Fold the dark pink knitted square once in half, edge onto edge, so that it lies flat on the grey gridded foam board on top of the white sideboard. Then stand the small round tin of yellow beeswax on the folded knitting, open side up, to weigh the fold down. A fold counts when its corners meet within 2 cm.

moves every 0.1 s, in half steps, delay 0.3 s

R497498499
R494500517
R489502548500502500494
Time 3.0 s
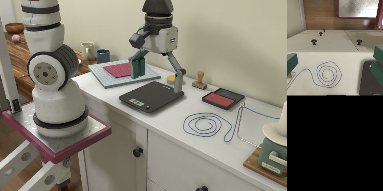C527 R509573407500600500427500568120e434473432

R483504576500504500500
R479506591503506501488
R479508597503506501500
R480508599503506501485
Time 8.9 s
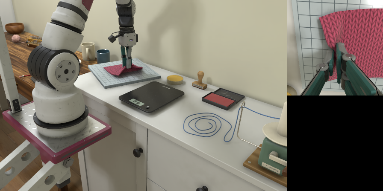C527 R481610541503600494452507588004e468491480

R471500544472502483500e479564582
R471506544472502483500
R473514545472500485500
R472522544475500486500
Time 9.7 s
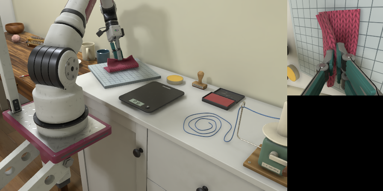C527 R469610562524585453461552576004e456517513

R501496497
hold
hold
R501496502500506500500
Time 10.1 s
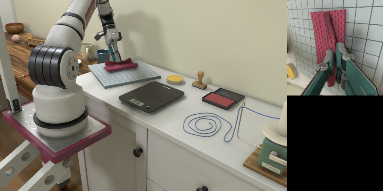C527 R467614565527581448463558572004e453525518

R500496506500510500513
R504494500
R505490491500502500527
R505486485
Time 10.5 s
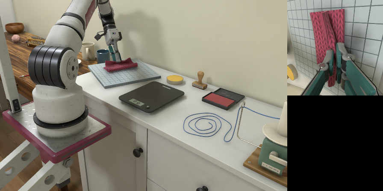C527 R467614566525581448465558573004e453525519

R504484488
R494476507
R485468528
R492456529503500501500
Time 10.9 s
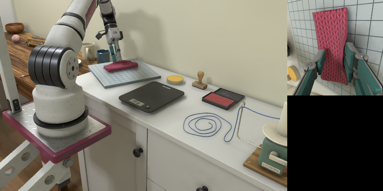C527 R468613565524581447466558574034e454525518

R515444515508500503500
R547450487513498505500
R570466461516498508510
R582476447519498510500
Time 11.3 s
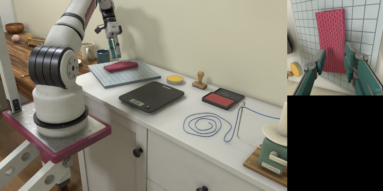C527 R467605570524582448466557575034e452525519

R585480444522498511527
R582486443522496511500e554438422
R584488442522496511522
R582490443522496512500
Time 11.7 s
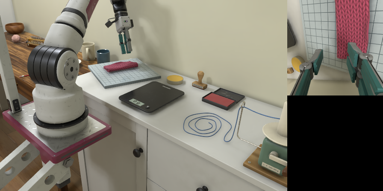C527 R483599562519590460461545581048e460512508

R582494443524498512524
R581498443523498510500
R581500443522496511510
R581504443520496511500
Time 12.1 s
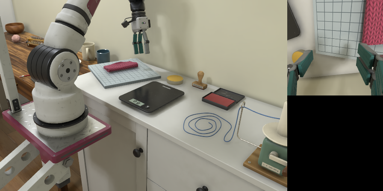C527 R501598549512596476455527585081e471500491

R581506443519498510500
R580514442516498508500
R573522446513498505500
R560534456508500503500
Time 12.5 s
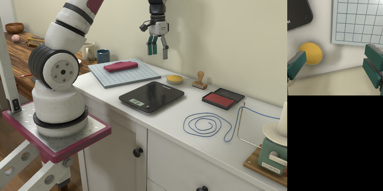C527 R519599537504600492452509587099e479495476

R539536469
R518522486
R506506493
hold
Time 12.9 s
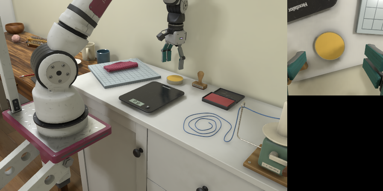C527 R533605527499600500451500587099e489496467

hold
hold
hold
R496496502
hold
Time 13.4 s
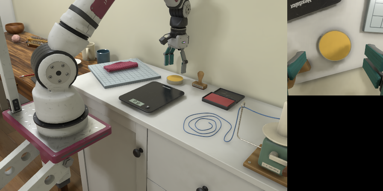C527 R535608526500600500451500587099e491497467

hold
R497496499
Re504502494
hold
R501508497
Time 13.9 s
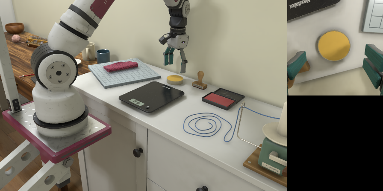C527 R534608526500600500451500587099e490497468

R501526497
R501542497
R501548497
R501544497
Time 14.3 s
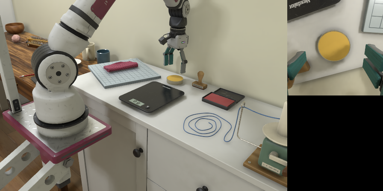C527 R534608526500600500451500587099e491498467

R499532498
R497516499
hold
R499498498
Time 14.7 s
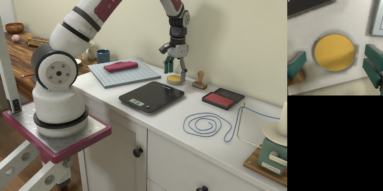C527 R535619526500600500451500587099e495502470

R499496498502500499462
hold
R499496498500500500500
hold
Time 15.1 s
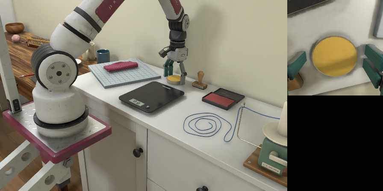C527 R535621526500600500451500587099e496503471

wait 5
R501498497
hold
hold
hold
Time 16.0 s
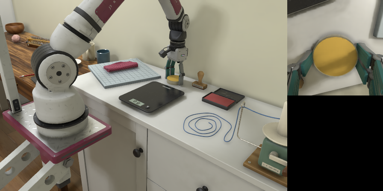C527 R535621526500600500451500587072e496503471

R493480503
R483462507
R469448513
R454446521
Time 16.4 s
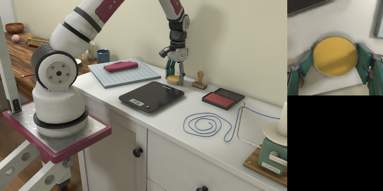C527 R535621525500600500451500587072e496503470

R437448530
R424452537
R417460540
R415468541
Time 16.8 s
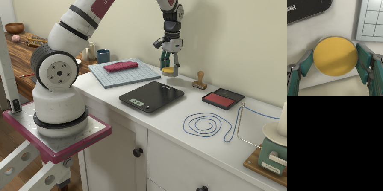C527 R527611529500600500451500587072e490498470

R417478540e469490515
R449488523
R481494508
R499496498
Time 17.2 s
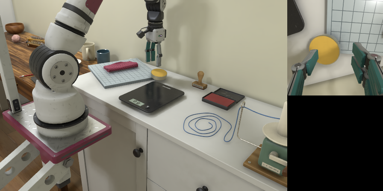C527 R510604538500600500451500587061e480493472

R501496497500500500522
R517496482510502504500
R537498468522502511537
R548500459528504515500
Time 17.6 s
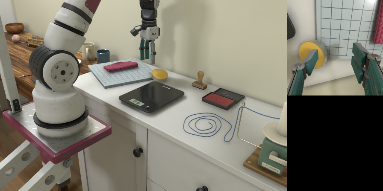C527 R505603541500600500451500587061e478492473

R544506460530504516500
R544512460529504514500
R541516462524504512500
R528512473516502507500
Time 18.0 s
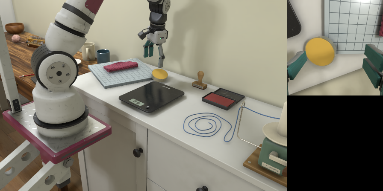C527 R513604534493599515454483587098e482491465

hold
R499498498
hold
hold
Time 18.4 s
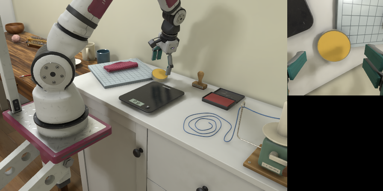C527 R520607528486594530457467584098e492493452

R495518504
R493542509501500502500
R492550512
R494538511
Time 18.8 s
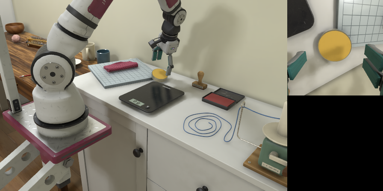C527 R520607528487594530457467584098e492493452

R494520507
hold
hold
R500496500500500500462
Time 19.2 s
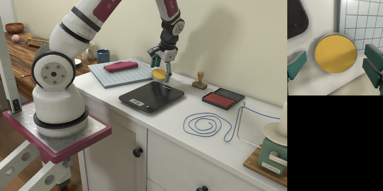C527 R518617531485594530457466584098e497498456

hold
R499496498
hold
hold
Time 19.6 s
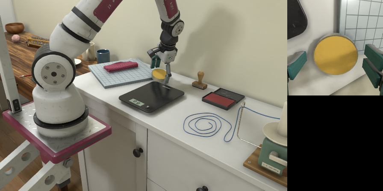C527 R518618531485594530457466584093e497499457

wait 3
R493478503
R482460509499500498500
R466450516494500496500
R448448526487500495500
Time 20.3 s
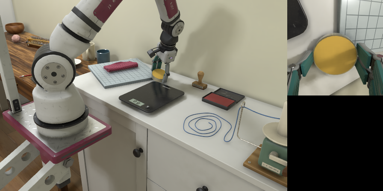C527 R518618531485594530457467584072e497499457

R433452536481498490500
R420460543476498488500e430480557
R413472546473498487500
R411480547473498487500
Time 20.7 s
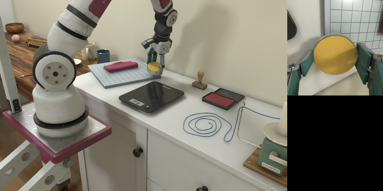C527 R511609535488596526456471585072e488493460

R411490547479500491500
R410500550486500493500
R417512547
R424524542497500499500
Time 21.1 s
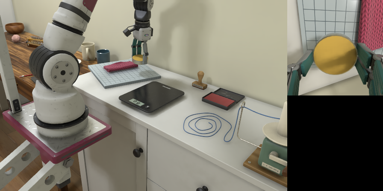C527 R494603545496600507454492588072e473490473

R445534529
R464540517
R485534506
R494524500
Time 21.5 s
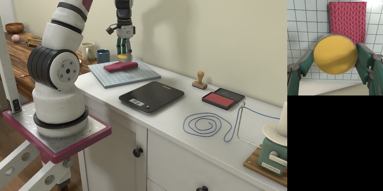C527 R476606555500600500454500589072e466493484

R499510498
hold
hold
hold
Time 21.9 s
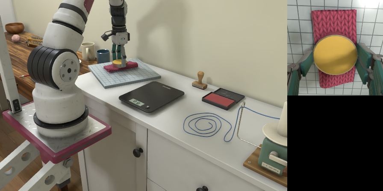C527 R471614558500600500454500589072e465497490

hold
hold
R501496497
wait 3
R499496498500500500526
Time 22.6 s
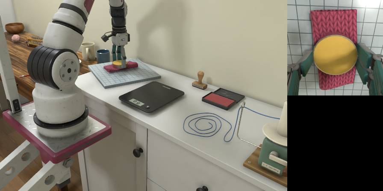C527 R471614558500600500454500589072e465497490

hold
hold
hold
hold
hold
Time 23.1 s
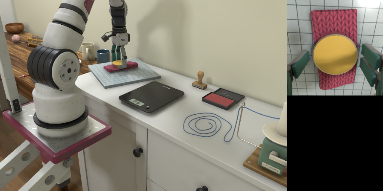C527 R471614558500600500454500589098e465497490

R501480497
R501452497
R499422498
R499402498
R499398498e490470459
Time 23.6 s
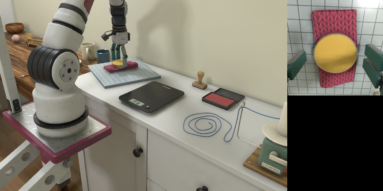C527 R472612558500600500454500589099e465497489

R499412498
R499438498
R497472499
R499492498
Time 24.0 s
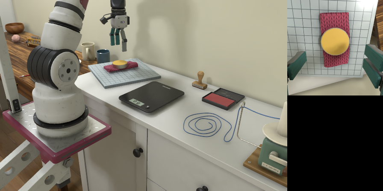C527 R471592558500600500454500589099e462490481

R501496497500498500500
hold
R499498498
hold
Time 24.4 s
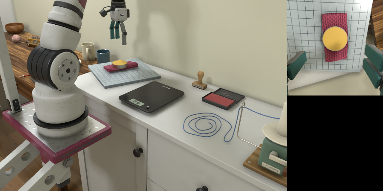C527 R471587558500600500454500589098e461488479

hold
hold
hold
hold
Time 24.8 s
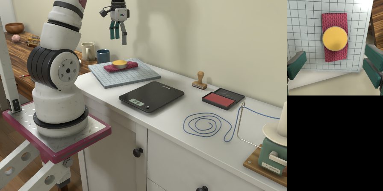C527 R471587558500600500453500588099e461488479

hold
hold
hold
hold
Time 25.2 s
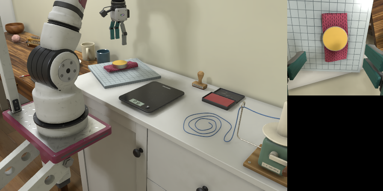C527 R471587558500600500453500588099e461488479

hold
hold
